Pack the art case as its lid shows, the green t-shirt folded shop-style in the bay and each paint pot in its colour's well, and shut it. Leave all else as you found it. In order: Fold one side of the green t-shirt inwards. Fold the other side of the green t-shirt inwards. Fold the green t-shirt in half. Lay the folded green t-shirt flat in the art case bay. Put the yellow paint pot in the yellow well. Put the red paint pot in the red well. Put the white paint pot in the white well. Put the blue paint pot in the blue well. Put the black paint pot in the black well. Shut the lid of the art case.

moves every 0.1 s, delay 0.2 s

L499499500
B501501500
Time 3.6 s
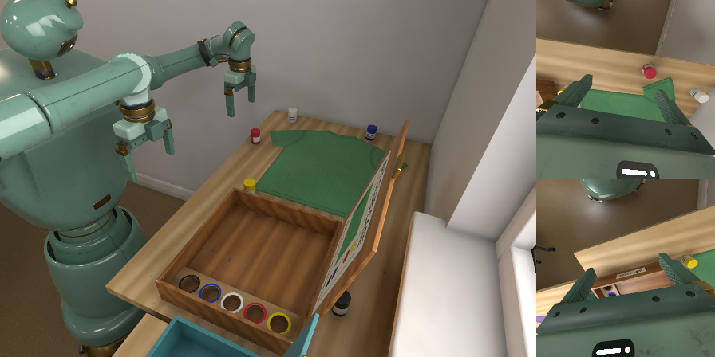C539 R432616408501600500550500587110e394563347 L479624497500600500549500587110e445598554

R499499500 B503502501
B505503501
B508505502
L500500500 B511508503
B514509504
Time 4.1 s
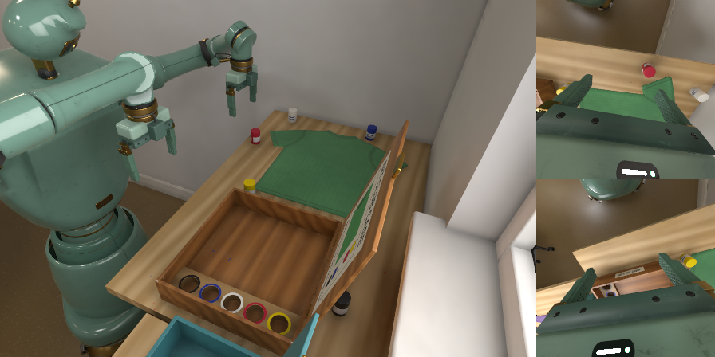C539 R435616409501600500550500587110e397563347 L482624498500600500549500587110e447598555

B516510504
B518512504
B520514505
R500500501 B521515505
B522515505
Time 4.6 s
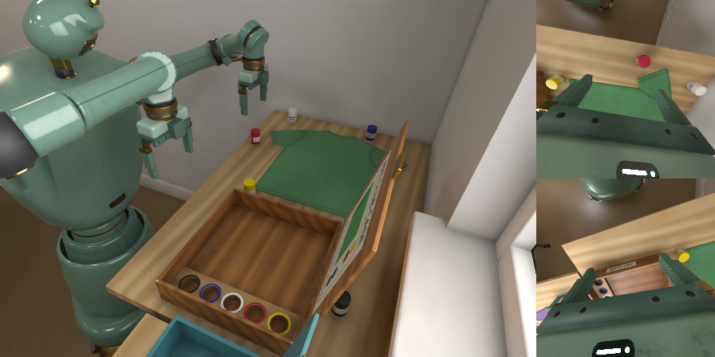C539 R446616411501600500548500588110e409563349 L492624501500600500548500588110e457598557

B524516506
B524516507
B525516506
B525517506
B524517506
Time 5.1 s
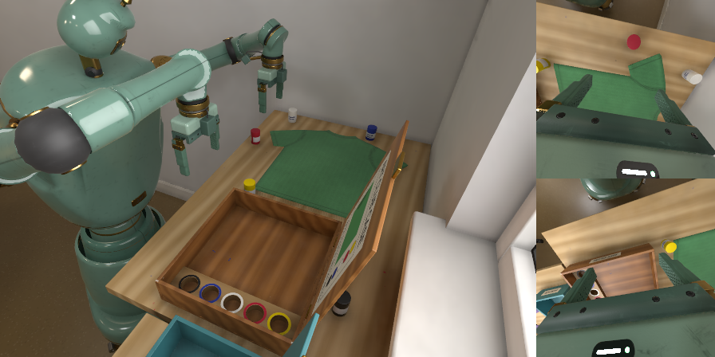C539 R465616415501600500546500589110e427563352 L508624506500600500546500589110e470598561

B523516506
B523515506
B522514505
B520513505
B518512505
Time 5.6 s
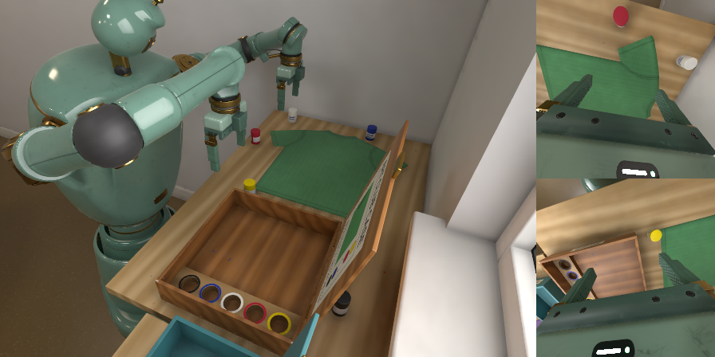C539 R479616419501600500544500590110e445563355 L521624510500600500544500590110e483598565

B516511504
B513509503
B511507503
B509506502
B506504501
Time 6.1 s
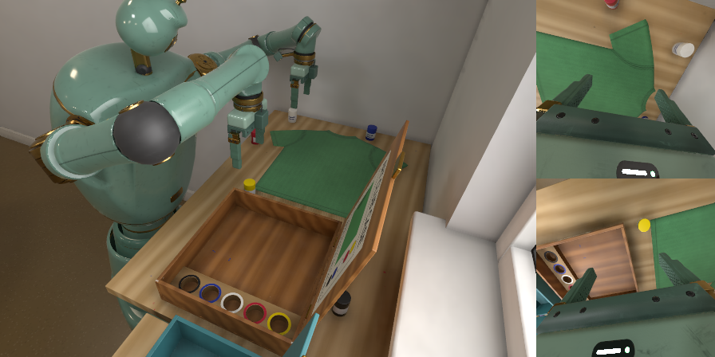C539 R490616422501600500543500590110e456563357 L530624514500600500542500591110e491598568

hold
hold
R499501501500500499489 L497500500500499500489
R501510510499500497500 L493509503500497500500
R502519519497500495486 L488517506500495500488
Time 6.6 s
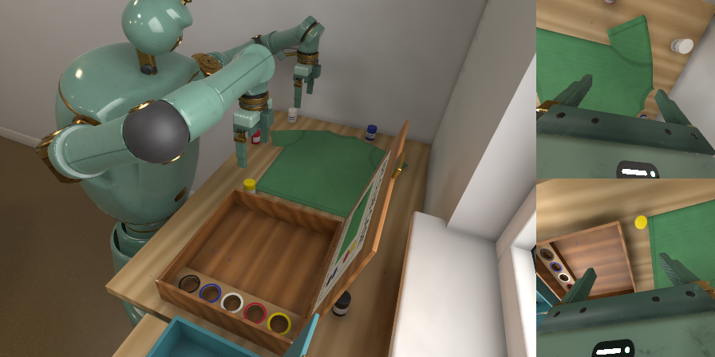C539 R491616422501600500543500590102e458563358 L531624514500600500542500591100e492598569

R502522523496500493500 L484519507500494500500
R503522523497500492490 L483518506500493499490
R503523523498500493500 L484518505499493499500
R502523523497500493489 L484519506499493500489
R502523523497500492500 L484519507500493500500
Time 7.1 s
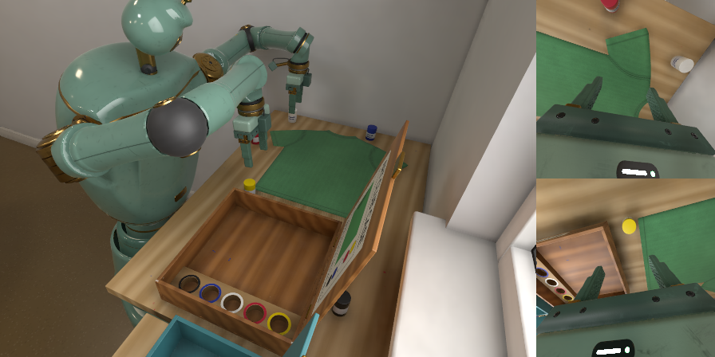C539 R493630435514599493543500590067e465566368 L522635518501600500530500595067e479589575

R503522524497499492489 L483519507500493500489
R502523523497499493500 L484519506500493500500
R501523524497500493489 L484519506500493500489
R501523524497500493500 L484520507499493500500
R502522522498500493500 L484519507499494500500
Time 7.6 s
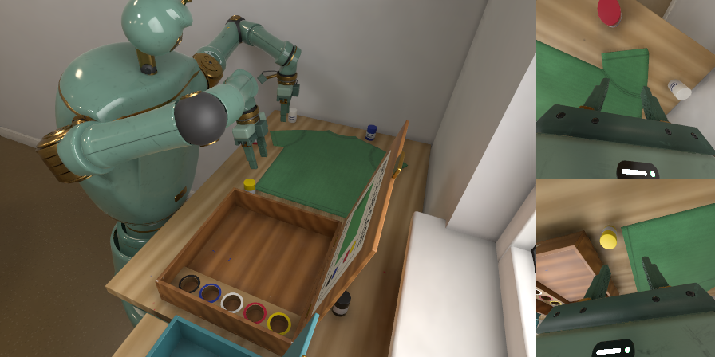C539 R494641447526596488543500590045e471570384 L515646521501600500518500598045e469583577

R501522513499500496500 L489518504500497500500
R500522503 L494518501e499505501
R500522499 L496518500
R499522500 L496518501
R499521501 L496518502
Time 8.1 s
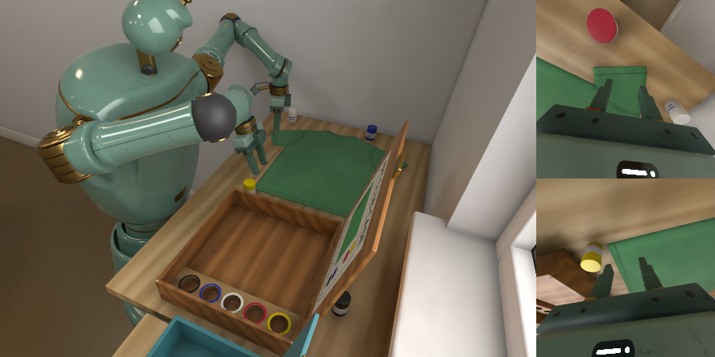C539 R495655452531594485543500590045e474577393 L509657523500600500512500599045e466583578

R500520501 L497517501
R500512500 L499510500
L499503500
hold
hold
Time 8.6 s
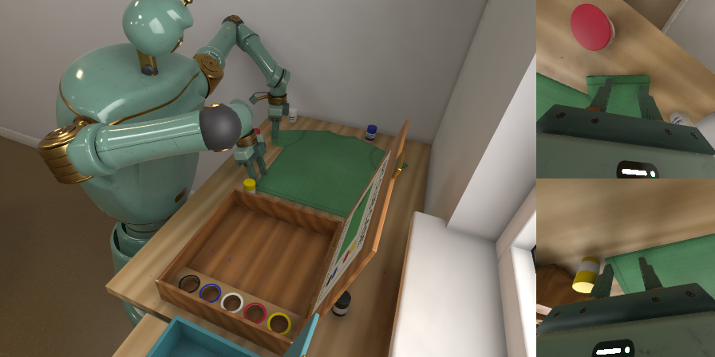C539 R495662453531594485543500590045e475582394 L508663523500600500512500599045e467584578

R500500500 L500500500
R501504502 L501504500
R502508503 L501508500
R502507502 L501507500
R501504500 L500503500
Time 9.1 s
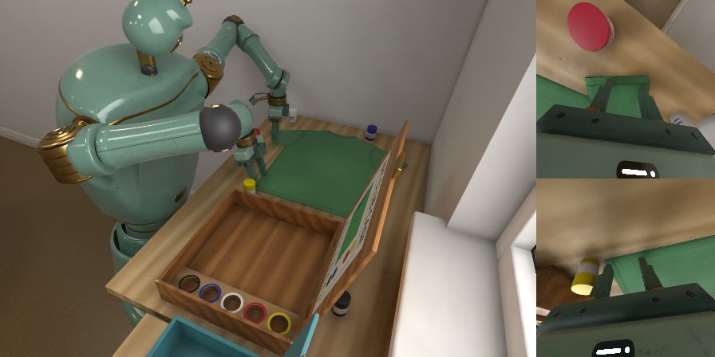C539 R495664453531594485543500590045e475583395 L509665523500600500512500599045e468584578

R500502499 L499502500
R500502500
R500502500
R501502499
hold
hold
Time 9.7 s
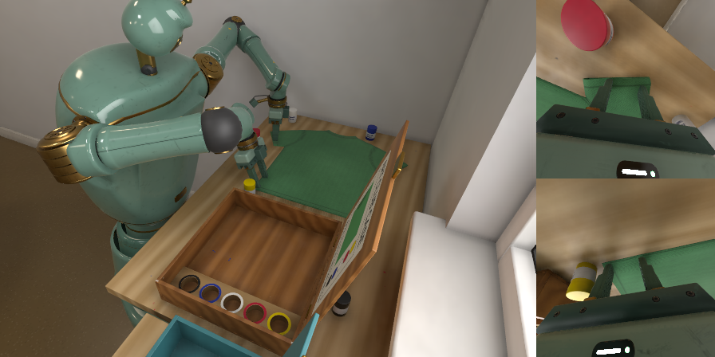C539 R496665453531594485543500590045e475584395 L509666524501600500512500599045e468584578

R500502500
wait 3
R500502500500500499490 L500502500500500500490
R500502500500500499490 L500502500500500500490
R500502500500500500500 L500501500500500500503
R500502500500500501503
R500502500500500500496 L500502500500500500490
L499502500500500500490
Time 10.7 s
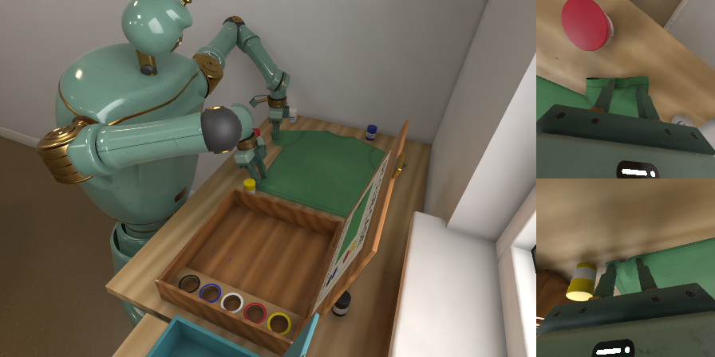C539 R496665454532594485543500590038e475584396 L509666523501600499512500599039e468584578

L499502500500500500503
hold
R500502499500500501491 L500502500501500500490
L500502500501500501490
R500502500500500500503 L500502501500500501503
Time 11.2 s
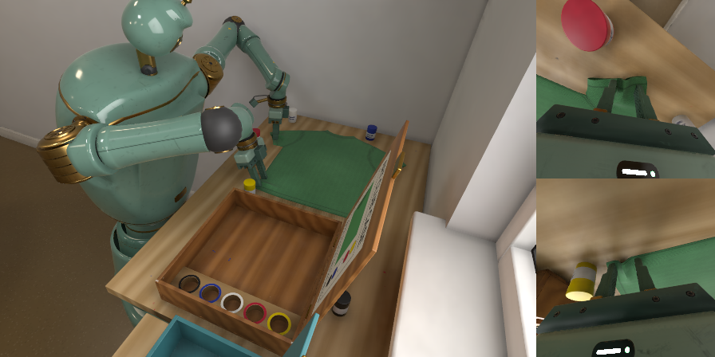C539 R496665453532594485543500590023e475584396 L509666523501600500512500599022e469584578

hold
R500502500500500500490 L500502500500500500490
R500503499500500500490 L500501500500500500490
L500502500500500500504
R500502499500500500503
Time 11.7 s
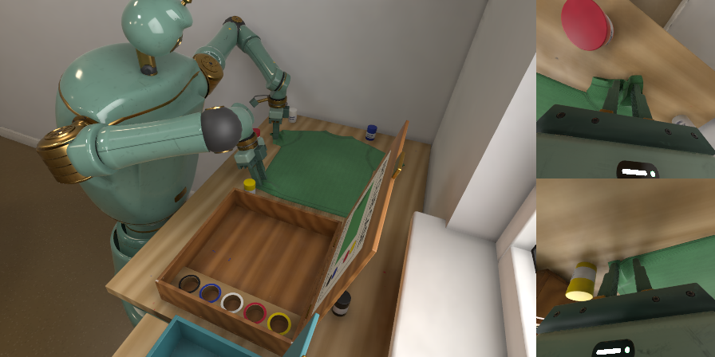C539 R496665454532594485543500590016e475584396 L509666523500600499512500599016e469584578

hold
R500502500
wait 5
R500503499
hold
R500502500
hold
hold
hold
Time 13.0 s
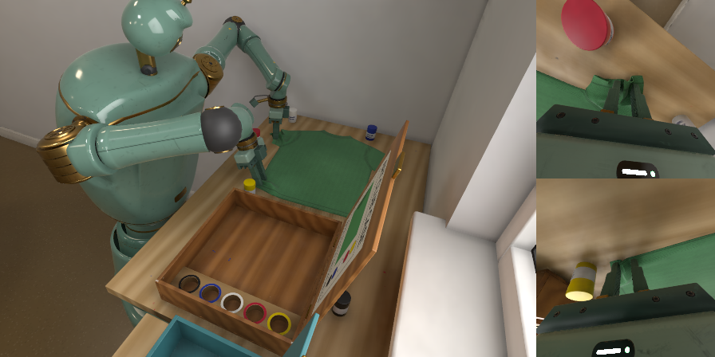C539 R496665453532593485542499591019e475584396 L509666523500600499512501599019e469585578

hold
R500503499
hold
R500502500
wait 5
R500503499
hold
R500502500
hold
hold
hold
hold
R500503499
hold
R500502500
hold
hold
hold
hold
R500503499
hold
R500502500
hold
hold
hold
hold
R500503499
hold
R500502500
R500502500500500501490 L500502500500500500490
R500502499500500501490 L500502500500500500490
R500502499500500500500 L499502501500500500503
R500503500500500500504
R500502500500500500497 L500502500501500500495
R500502499500500500494
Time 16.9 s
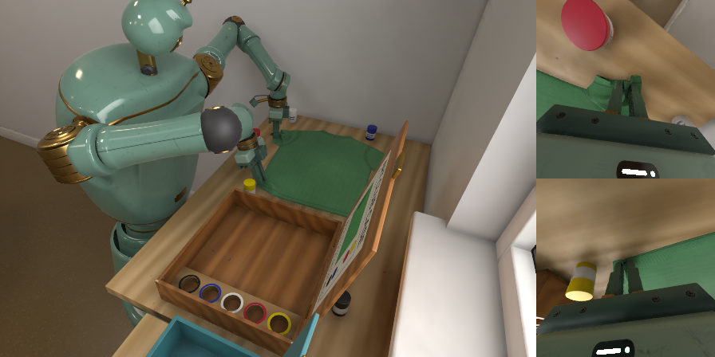C539 R496665453532594485543500591013e475584396 L509666524500600499512501599013e468584578

hold
R500503500500500500503
R500502500500500500495
hold
R500503499
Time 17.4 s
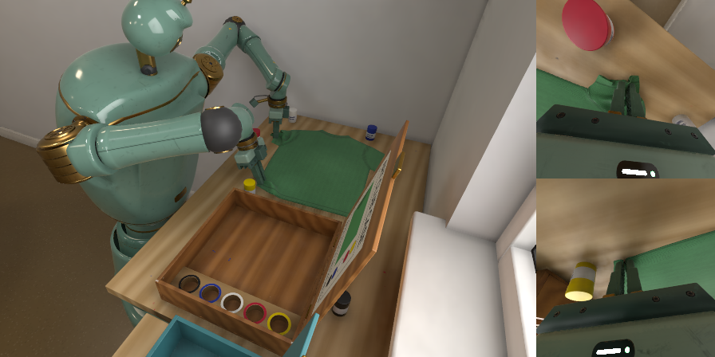C539 R496665454532594486542499591004e475584396 L509666523500600500512500599006e469585578

hold
R499502499
hold
hold
R500503499
hold
hold
R500502500
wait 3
R500503499
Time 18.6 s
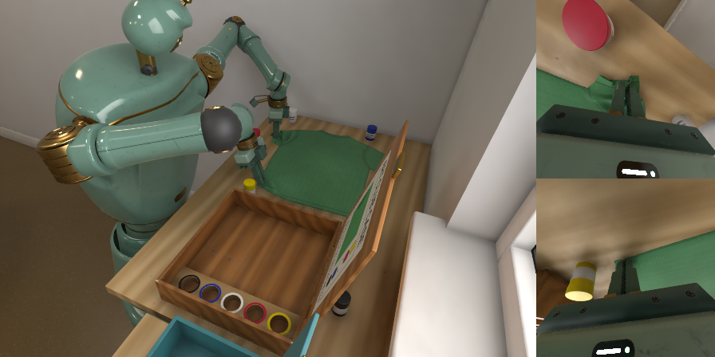C539 R496665454532594486542499591004e475584396 L509666523500600500512500599006e469585578

hold
R500502499
hold
hold
hold
hold
hold
hold
R500503499
hold
hold
R500502500
hold
hold
hold
R500503499
hold
R500502499
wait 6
R500503499
hold
hold
R500502500
hold
hold
hold
R500503499
hold
R500502499
hold
hold
hold
hold
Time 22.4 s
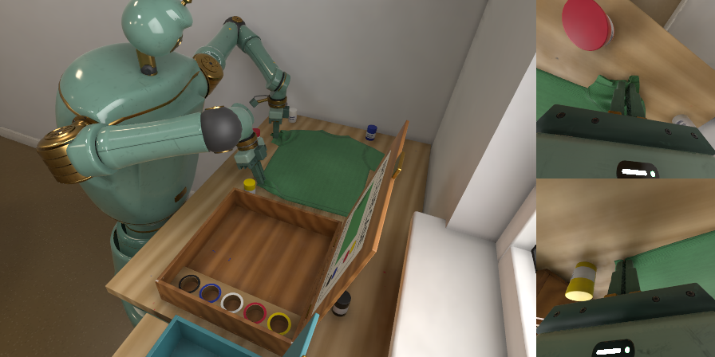C539 R496665453532594486542499591004e475584395 L509666523500600500512500599006e469585578

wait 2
R498499500500501502500 L500493501500501500500
R497495501501501504500 L500485501500502500500
R497492501501500504500 L501482500500503500500
R496491501501500504500 L501481499500503500500
R496490501502500504500 L501481499500503500500
R497490501502500504500 L502482499500502500500
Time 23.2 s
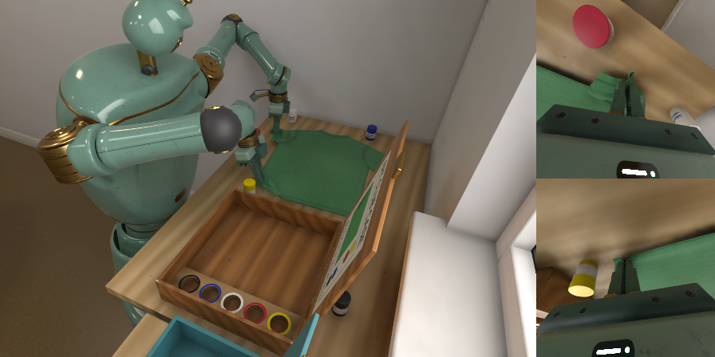C539 R495662454526596487543500590004e475583394 L509658523500600499517500599006e466582578

R497491501501500504500 L504481498501502501500
R496491502501501504500 L506480497501503502500
R496490502502500504500 L507479497501503502500
R496490502502500504500 L507479497501503502500e510505499
R496491501502500504500 L506479496501503502500
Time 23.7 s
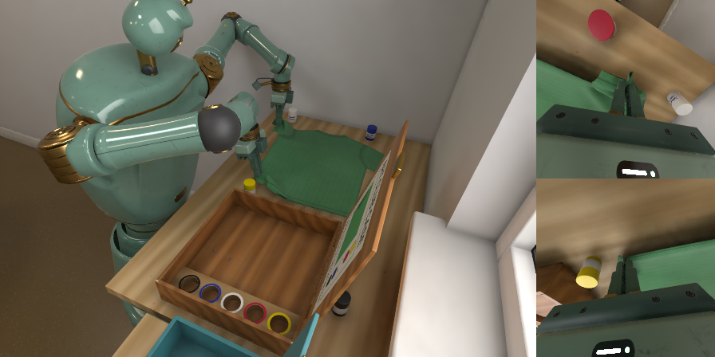C539 R493657455520598490543500590004e475581392 L512648522498600500521500598005e468581577

R496490501502500504500 L506479496501503502500
R495490500502500504500 L506479496501502502500
R495490500502500504500 L507479497501502502500
R496490501502500504500 L507479497501503502500
R497491501501500504500 L507480497501503502500
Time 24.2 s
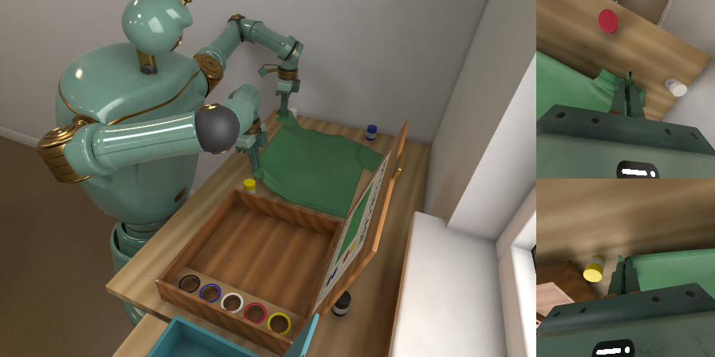C539 R491652455512599494543500590004e474580389 L516636520495600502526499596006e474583576

R498495500501500503500 L504488498
hold
hold
hold
hold
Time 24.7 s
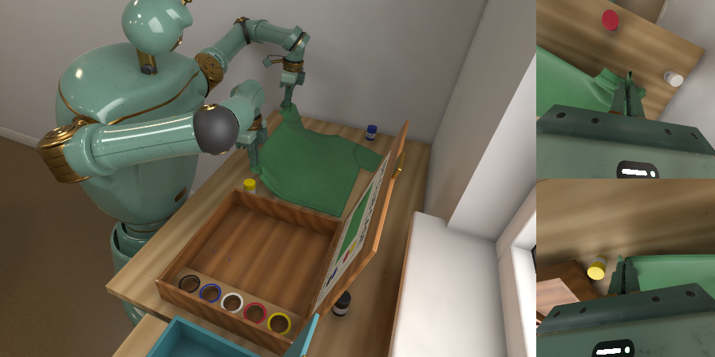C539 R490650456508600496543500590004e474579388 L518631519493600503529499596006e478585575

hold
R499499500
hold
R501500499 L502499499500500501500
R506503496501500502500 L510501495502502503500e524523493
R510504494502500505500 L516503492502503504500
R509502495502500505500 L516503492501502503500
R506500497501501503500 L511502494501501502500e522524488
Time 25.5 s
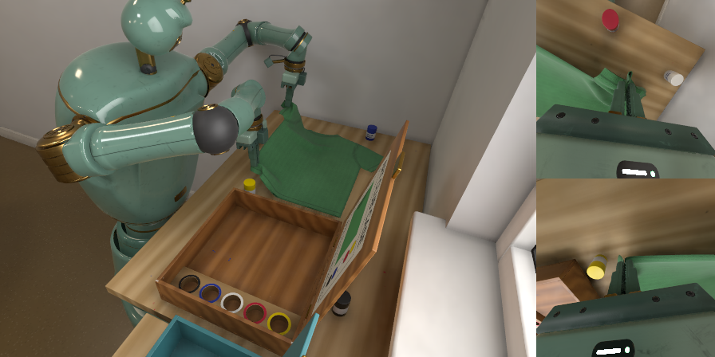C539 R493650454505600498543500590004e474580387 L522632517489599505531499595006e486593572

R504498497501501502500 L509500494501501502500e517510491
R505498497501500503500 L510499494501502502500e514499491
R508499496502500504500 L514500492501502502500e516496489
R510500495503500505500 L518502491502502503500
R512501494503500506500 L521504490502503503500e521498483
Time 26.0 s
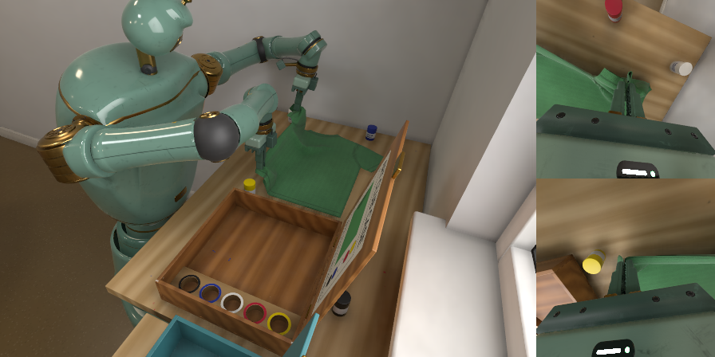C539 R496650453498600500543501590004e474582385 L528632513485599506534499594005e496598566

R512500494502500506500 L522506489501503503500
R510501494502500505500 L520507490501503504500e518497483
R510502494503500506500 L518509490501503504500
R510504494503500506500 L518510489501503503500e516499483
R509505495503500506500 L518512490501503503500
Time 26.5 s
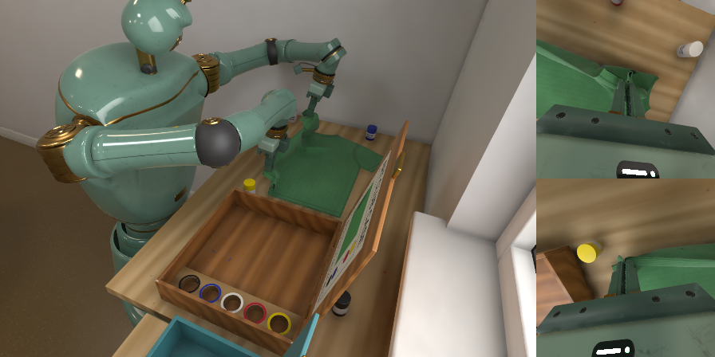C539 R503651450487599506543501590004e475586384 L540636508477597510539500592005e506597557

R508505496503500506500 L517512491501503504500e514499482
R508504496503500505500 L516514491501503504500
R507505496502500505500 L514514492501503503500e512500483
R507507496502500506500 L513516493501503503500
R506507497503500506500 L512515494501503503500e510500484
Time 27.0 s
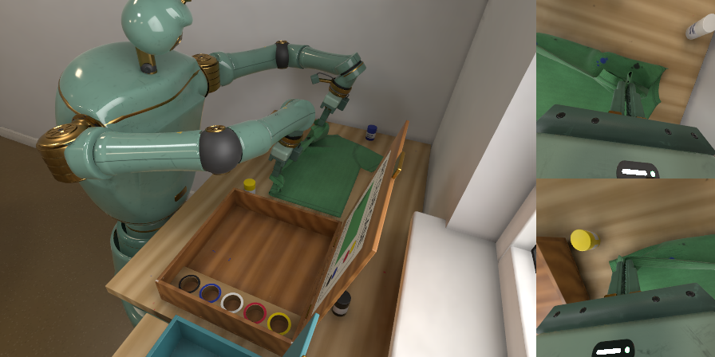C539 R508654447476596511543500590004e476590386 L549644502470594513544501590005e514597546

R505507497503500506500 L510516495501503504500
R504508497502500506500 L508515495501503504500
R504508498502500506500 L507517496501503504500
R503508498503500506500 L506517497500503504500
R502508498503500506500 L504517498500503504500
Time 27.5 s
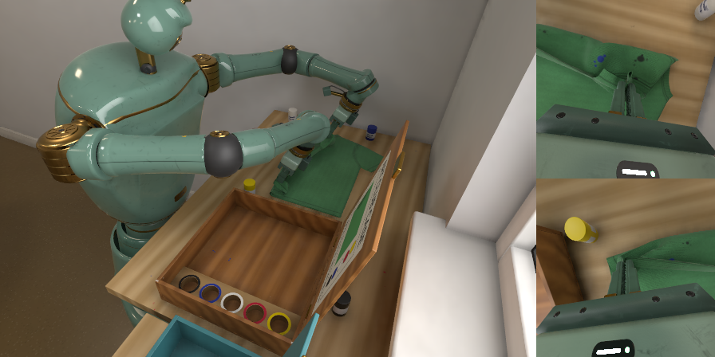C539 R511658446464592516543501590004e476596391 L554653500463591517549504587005e520600537

R500508499502500506500 L501517499501503503500
R499507500502500505500 L500516499501502503500
R499504500502500503500 L500510500500501502500
L500503500500501501500
hold
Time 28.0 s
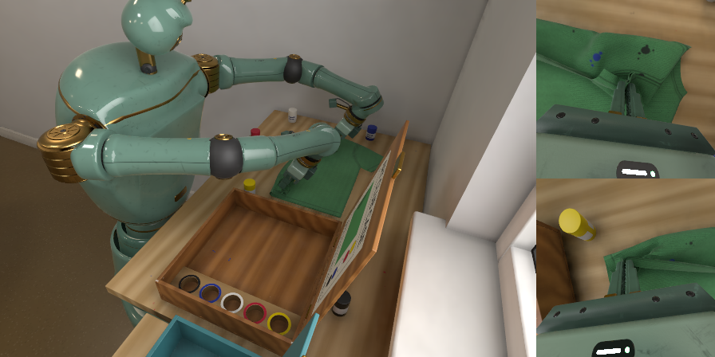C539 R511662445456587520543501590004e476601395 L556661499457588519552507585005e522605532

L499499500
hold
hold
hold
R499499500 L499496501500500499500
R497496502499500499500 L493484503499499497500
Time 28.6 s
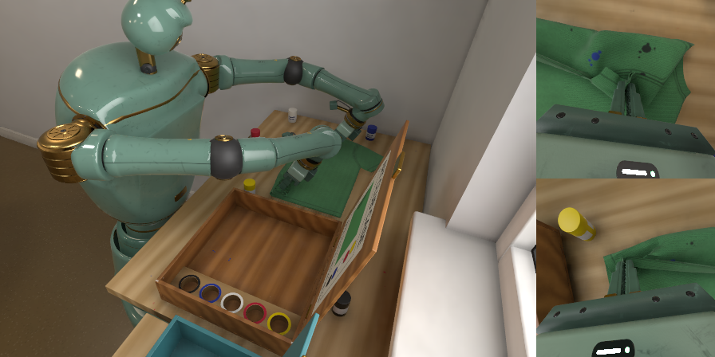C539 R512662445456587520543501590004e476601395 L556662499457588520553507585005e522605532

R494491503499500498500 L487472506499499495500
R492489503499500497500 L482467508498499494500e487477528
R491490503499500497500 L480469508498499494500
R492491503499500498500 L479473508498498494500
R491492504499500498500 L479477509498498495500
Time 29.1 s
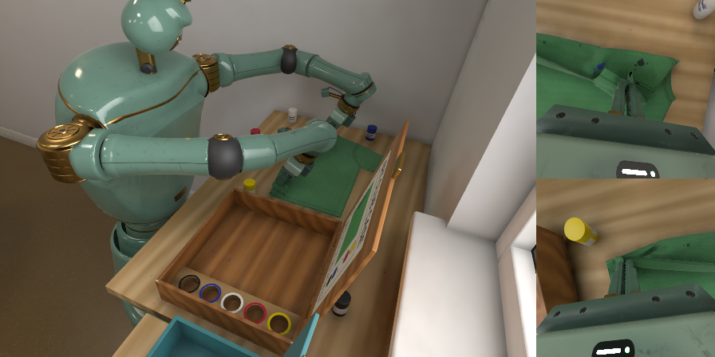C539 R508658447460590519543501590004e476597391 L548647502467593516552504585005e516596544

R489492505499500498500 L478481510498498496500
R487492505499500498500 L475483511499497496500
R486493506499500498500 L472484513499496496500
R485494507499500498500 L471485514499497496500
R485494507499500498500 L471486514499497496500
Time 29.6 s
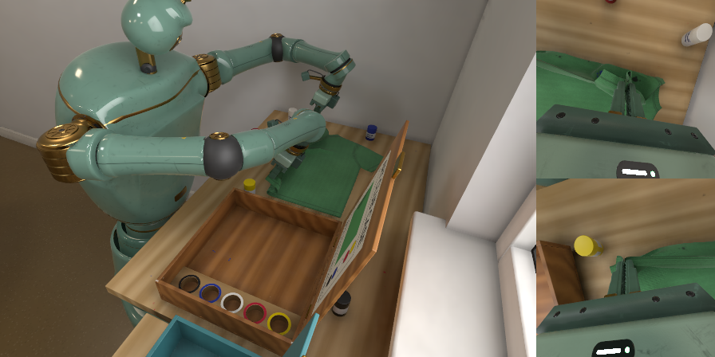C539 R502654449463592517543501590004e476594386 L535638508475596512547501588005e505593557

R488494506 L473487513499497496500
R491496505499500498500 L480491510499496497500
R494498503 L487495506499497498500
R499500500501500501500 L498500501501500502500
R503502498502500504500 L507505496502502506500
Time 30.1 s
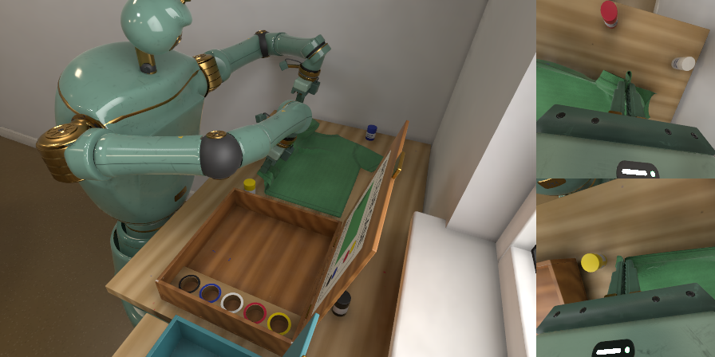C539 R497652452466593515543501590004e476592384 L524633514481598509543500590005e494594567

R507504496502500505500 L514513492503503509500e520493484
R510505495502500505500 L518518491503504509500
R510506494502500504500 L519518492503504508495
R509506494502500504500 L518519492503504508500
R508506496502500504500 L516519492502503507500
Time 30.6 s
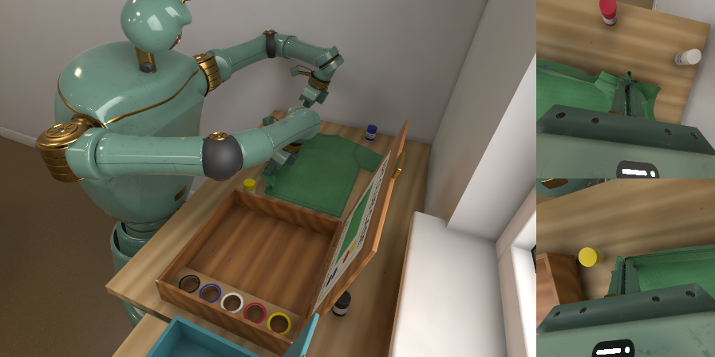C539 R501654450459589519543501590004e476595387 L532640510467593515548503588005e504592558

R506506497502500504500 L513519493502502506500
R504506497502500504500 L511519494502501505500
R504507497501500503500 L510519495501501504500
R505507497501500503500 L510520496501502504500
R505508497501500503500 L510522496502502505500
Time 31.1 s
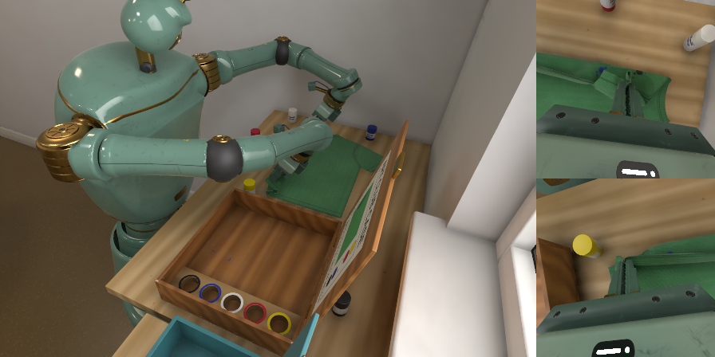C539 R505658448452585522543501590004e476599391 L540652506456587520550506586004e513595548

R504508498502500504500 L508523496502502505500
R503507498502500503500 L506521497501502504500
R501504499501500502500 L503512498500501502500
R500501500
hold
